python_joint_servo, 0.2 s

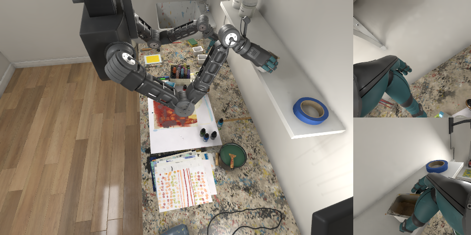R joints 45 14 -6 110 -4 -99 82, 653 -294 591, 69 32 -65, 42 -91 0, 80, tips 15 0 125, 21 94 125, 4 94 125, -12 95 122. L joints 30 14 -20 96 14 -83 17, 627 174 300, 1 -1 -100, -100 9 -1, 96, tips 15 12 123, 21 -106 124, 4 -106 125, -13 -107 122. Torso joints 537. Base. Camera 142 -871 1125, 11 55 -83, 98 -20 0
right.servo_j([0.790, 0.252, -0.112, 1.923, -0.069, -1.732, 1.428])
right.gripper.move(0.080)
right.move_thumb(0.015, 0.000, 0.125)
right.move_index(0.021, 0.094, 0.125)
right.move_middle(0.004, 0.094, 0.125)
right.move_ring(-0.012, 0.095, 0.122)
left.servo_j([0.521, 0.243, -0.344, 1.672, 0.240, -1.442, 0.289])
left.gripper.move(0.096)
left.move_thumb(0.015, 0.012, 0.123)
left.move_index(0.021, -0.106, 0.124)
left.move_middle(0.004, -0.106, 0.125)
left.move_ring(-0.013, -0.107, 0.122)
torso.move(0.537)
base.move(0.000, 0.000, 0.000)

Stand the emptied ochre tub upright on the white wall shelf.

right.servo_j([0.782, 0.255, -0.135, 1.893, -0.073, -1.694, 1.457])
right.move_thumb(0.015, -0.001, 0.125)
right.move_index(0.021, 0.094, 0.126)
right.move_middle(0.004, 0.094, 0.126)
right.move_ring(-0.013, 0.095, 0.122)
left.servo_j([0.521, 0.243, -0.344, 1.672, 0.241, -1.443, 0.289])
